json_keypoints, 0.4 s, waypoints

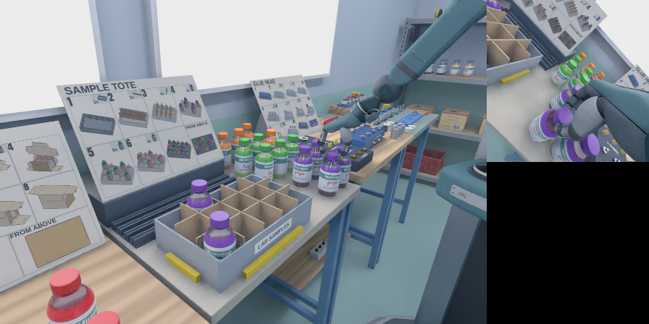R 263 -342 102, 0 0 -100, 48 -88 0, 29, tips 15 23 124, 21 67 126, 4 67 126. Base. Camera 888 293 412, -42 -83 -37, -90 44 3
{"arm": {"points": [262.6, -341.8, 222.4, 251.3, -320.7, 102.3, 274.4, -363.4, 102.5], "thumb": [15.2, 23.4, 124.3], "index": [21.4, 67.4, 125.8], "middle": [4.3, 66.6, 125.5]}, "base": [0.0, 0.0, 0.000]}

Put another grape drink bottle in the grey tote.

{"arm": {"points": [262.7, -341.6, 232.4, 254.8, -327.1, 112.3, 270.9, -356.8, 112.4], "thumb": [17.1, 42.4, 119.8], "index": [20.4, 55.3, 122.3], "middle": [4.3, 61.5, 123.6]}}
